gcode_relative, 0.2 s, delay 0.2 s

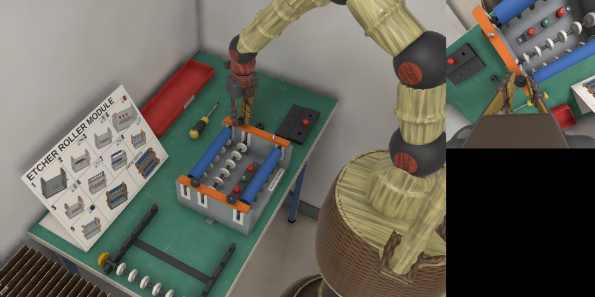R 550 -137 139, 0 0 -100, 48 87 0, 27. Base. Camera 95 818 1232, 31 -57 -76, -88 -48 0

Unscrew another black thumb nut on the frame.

G91 G1 X0.0 Y0.0 Z0.0 A0.0 B0.0 C0.0 S41.8
